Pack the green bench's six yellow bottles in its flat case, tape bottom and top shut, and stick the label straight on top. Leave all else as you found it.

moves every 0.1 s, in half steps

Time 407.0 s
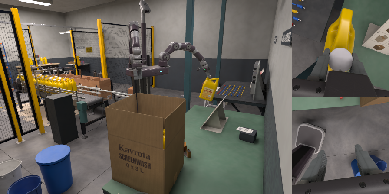C517 R481570614502599486453489413060e472459665 L691599770539591483460500408044e615507761

L493362500
L492362502
L492362502499500495500
L493362500497500489500
L494364499494500482500
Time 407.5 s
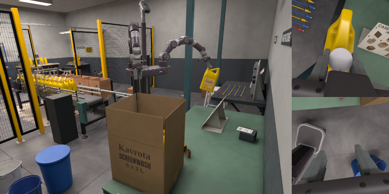C517 R481570614502599486453489413060e472459665 L691570769541589482460500409044e607490758

L495370497490500478500
L495390490490502478500
L493410477493504481500
L493428458496504488500
L495436439495506492500
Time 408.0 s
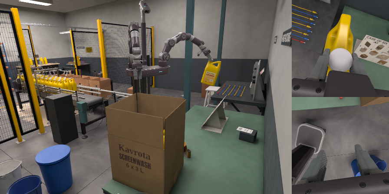C517 R481570614502599486453489413060e472459665 L692551763551583477458501409044e599480755

L492444418496510495500
L492446402496512495500
L488448392496512495500
L487448391498512496500
L481450393499512497500
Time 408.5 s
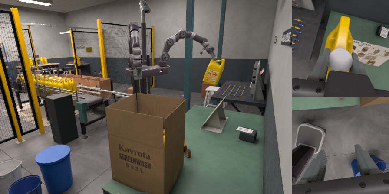C517 R481571614502599486453489413060e472459665 L692543736550582470449500414044e596475745

L477450395499514497500
L469450397499514497500
L465448397499512497500
L460450396498512499500
L458448395497514498500
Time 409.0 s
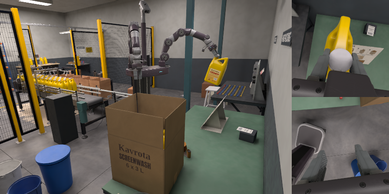C517 R481571614502599486453489413060e472459665 L687536707546582465440500420044e592471734

L455450398498514496500
L451448400498514496500
L446450404499512497500
L439450407498512499500
L436450409498514499500
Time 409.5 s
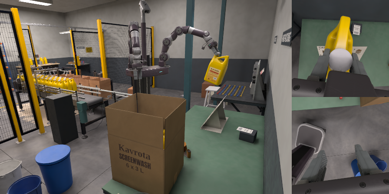C517 R481571614502599486453489413060e472459665 L675529680542582460431500428044e586467726

L433448410498514496500
L432446412498514496500
L428448414498514496500
L421450419498514499500
L417450421498512499500
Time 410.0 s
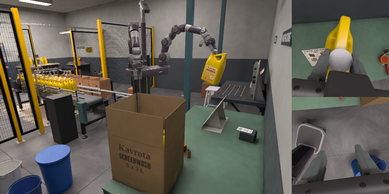C517 R481571614502599486453489413060e472459665 L659522656537582456423500436044e578464720

L415448425497514498500
L413448428497514498500
L409448433496514495500
L406448436492514493500
L404448439488514493500
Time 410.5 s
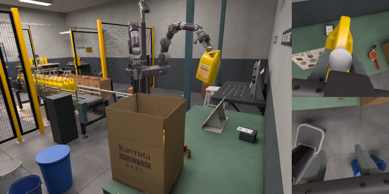C517 R481571614502599486453489413060e472459665 L637515636533580450416501446044e570462716

L402448442486514492500
L398448445488514493500
L396448451491514495500
L393448456495514497500
L395448462495514497500
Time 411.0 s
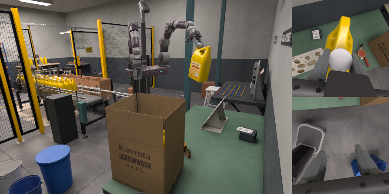C517 R481571613502599486453489413060e472459666 L611507621529577444410501456044e561460716

L399448469495514497500
L408452474495512497500
L423456481495510497500
L438462486495508497500
L456466492495506497500
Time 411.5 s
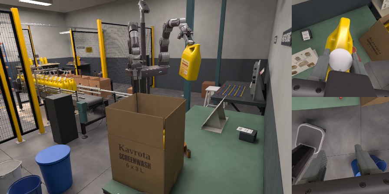C517 R480571613503599486453489413060e472459665 L591501614523577441407500464044e556459715

L470470496495506497500
L485474502
hold
hold
hold
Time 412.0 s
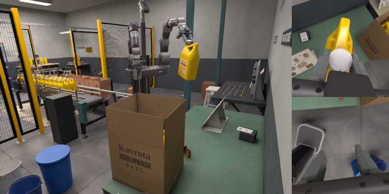C517 R480571613503599486453489413060e472459665 L589500612522577440406501466044e555459715

L497478510
hold
hold
hold
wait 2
B501499500
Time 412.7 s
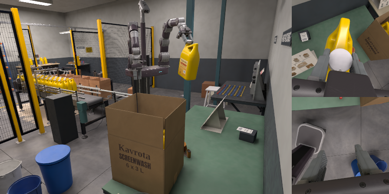C517 R480571613503599486453489413060e472459665 L589500612522577440406501466044e555459715

B501498500
B502496500
B502494500
B503493500
B504492500
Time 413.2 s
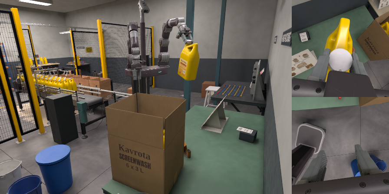C517 R479571611502599486453489413060e470459663 L588500610522577440406501466044e554459713

B504492500
L495480509496500500500 B504491500
B504491500
B505490500
B505490500
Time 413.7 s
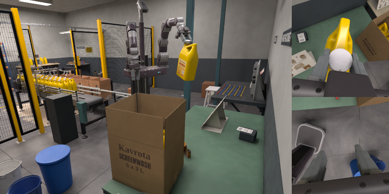C517 R476571607503599486453489413060e467459659 L585500606522577440406500466044e551459708

B504491500
B504492500
B503492500
B503493500
B503494500
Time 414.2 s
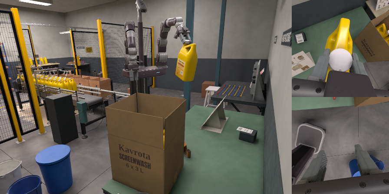C517 R473571603503599486453489413060e465459655 L582500602522577440406500466044e548459705

B502496500
B501497500
hold
hold
B501499500
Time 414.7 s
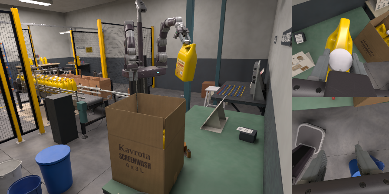C517 R472571602503599486453489413060e464459654 L581500600522577440406500466044e548459703

B502497500
B502495500
B502494500
B503493500
B504492500
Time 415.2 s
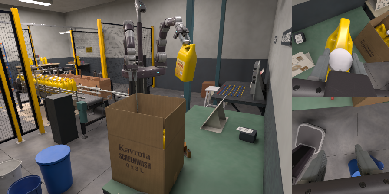C517 R471571600503599486453489413060e462459652 L580500598522577440406500466044e546459701

B504491500
B504490500
B505490500
B505490500
B504491500
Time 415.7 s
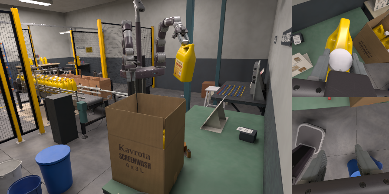C517 R468571595503599486453489413060e459459647 L576500594522577440406500466044e543459696

B504491500
B504492500
B504493500
B503494500
B502495500
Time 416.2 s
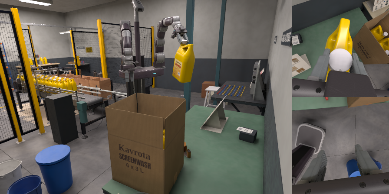C517 R465571591503599486453489413060e457459643 L574500590522577440406500466044e541459693

B501496500
hold
hold
B501499500
B502497500
